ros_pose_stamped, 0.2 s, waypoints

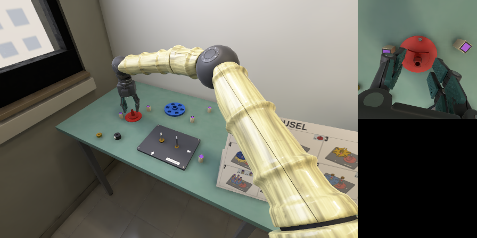R 881 212 69, -1 0 -100, 0 -100 0, 53. Base. Head -3 41. Camera 135 -5 613, 76 -4 -65, -5 -100 0
pose: {position: {x: 0.8808, y: 0.2121, z: 0.0692}, orientation: {x: -1.000, y: 0.000, z: 0.007, w: 0.000}}
gripper: {position: 0.0530}
base: {forward: 0.0000, left: 0.0000, turn_left: 0.000}
head: {pan: -0.054, tilt: 0.707}

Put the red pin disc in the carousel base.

pose: {position: {x: 0.8821, y: 0.2127, z: 0.0506}, orientation: {x: -1.000, y: 0.000, z: 0.003, w: 0.000}}
gripper: {position: 0.0392}
base: {forward: 0.0001, left: 0.0000, turn_left: 0.000}
